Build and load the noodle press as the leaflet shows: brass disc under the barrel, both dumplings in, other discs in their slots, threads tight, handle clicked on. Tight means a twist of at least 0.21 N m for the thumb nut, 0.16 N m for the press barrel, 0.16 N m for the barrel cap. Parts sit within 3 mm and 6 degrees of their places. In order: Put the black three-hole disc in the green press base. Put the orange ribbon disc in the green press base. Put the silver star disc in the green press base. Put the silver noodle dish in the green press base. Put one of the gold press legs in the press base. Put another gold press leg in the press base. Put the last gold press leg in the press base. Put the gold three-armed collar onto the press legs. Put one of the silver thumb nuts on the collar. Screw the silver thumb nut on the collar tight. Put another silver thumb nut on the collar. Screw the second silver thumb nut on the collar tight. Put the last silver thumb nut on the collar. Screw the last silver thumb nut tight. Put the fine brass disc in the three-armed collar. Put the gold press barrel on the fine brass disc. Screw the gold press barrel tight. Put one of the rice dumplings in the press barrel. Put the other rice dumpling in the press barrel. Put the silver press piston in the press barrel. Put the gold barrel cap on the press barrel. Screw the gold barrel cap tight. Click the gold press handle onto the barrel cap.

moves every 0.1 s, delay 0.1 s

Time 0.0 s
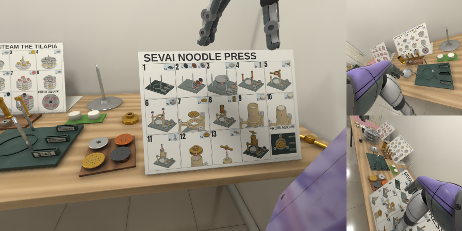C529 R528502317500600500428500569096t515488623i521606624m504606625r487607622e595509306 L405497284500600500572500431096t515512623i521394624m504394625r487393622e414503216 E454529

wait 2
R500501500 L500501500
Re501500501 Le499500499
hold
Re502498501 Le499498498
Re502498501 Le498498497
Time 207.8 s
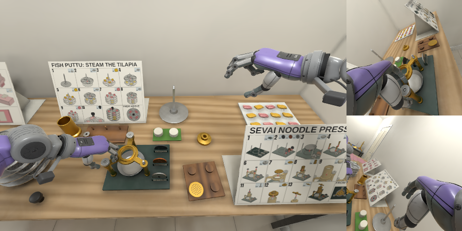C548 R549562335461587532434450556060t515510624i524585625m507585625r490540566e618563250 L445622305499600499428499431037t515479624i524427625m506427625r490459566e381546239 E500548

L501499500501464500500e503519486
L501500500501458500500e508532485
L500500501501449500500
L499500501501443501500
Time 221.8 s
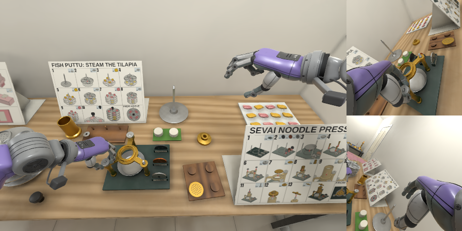C548 R549562335461587532434450556060t515510624i524585625m507585625r490540566e618563250 L446623305499600499432499427019t516470624i524438625m506435625r490460558e381548238 E500548

L500500502500538499500t500477492r500499499
L500500502500543500500t500478492m499510496
L501500502500550500500i499509497m499510496r500499499
L501500502499556499500t499478492r500499499
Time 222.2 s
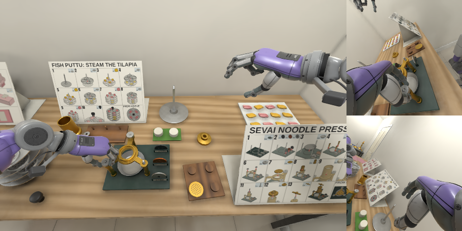C548 R549562335461587532434450556060t515510624i524585625m507585625r490540566e618563250 L445623305499600500404499474019t517470624i523437625m506435625r490458556e383551244 E500548

L501500502499558499500t499476491i499510497m500511496
L502500501499559499500t499474490i498511496m500512495
L502500501500559500500t499473490e528509544
L503500501500558500500
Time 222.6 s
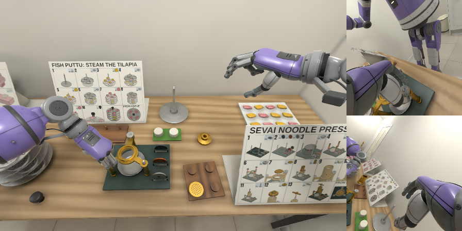C548 R549562335462587532434450556060t515510624i524585625m507585625r490540566e618563250 L445623305500600500415500552019t517470624i524437625m506435625r490457556e392560259 E500548

L503500501500560500500t499473489
L503499501499547500500e522498528
L503499500499525501500
hold
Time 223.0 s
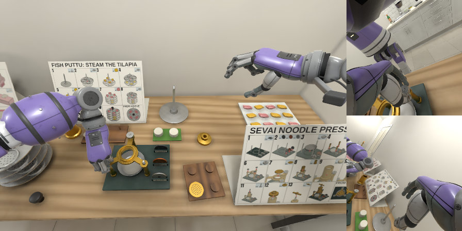C548 R549562335462587532434450556060t515510624i524585625m507585625r490540566e618563249 L445623305500600500479500598019t517470624i524437625m506435625r490457556e403560273 E500548

L503499499500502500500
hold
hold
L500500500500500500500
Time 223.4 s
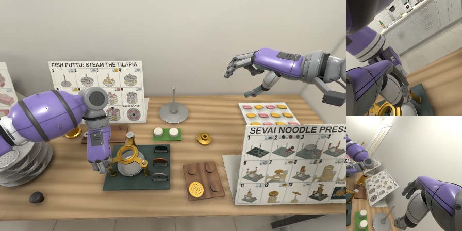C548 R549562335461587532434450556060t515510624i524585625m507585625r490540566e618563249 L445623305499600500482500598019t517470624i524437625m506435625r490457556e403560274 E500548

hold
hold
Lt499473489m500514494
L500500500
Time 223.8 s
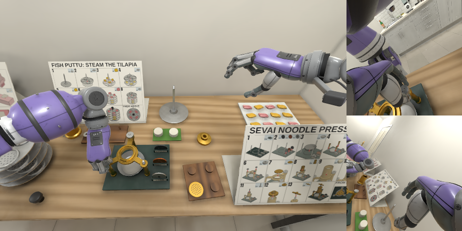C548 R549562335461587532434450556060t515510624i524585625m507585625r490540566e618563250 L445623305499600500481500598019t515470624i524437625m506435625r490457556e403560274 E500548

hold
hold
hold
hold
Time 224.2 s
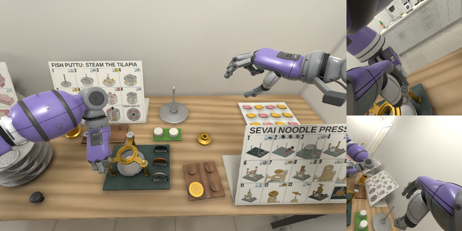C548 R549562335461587532434450556060t515510624i524585625m507585625r490540566e618563250 L445623305499600500482500598019t514470624i524437625m507434625r490457556e403560274 E500548

L502500500t501486496i499506499m499508498
L504500499500499499500t501500500i500500501m500501500
Lt500501500i500499500m500499500
L503500500500495500500t499501500i500498500m500498500
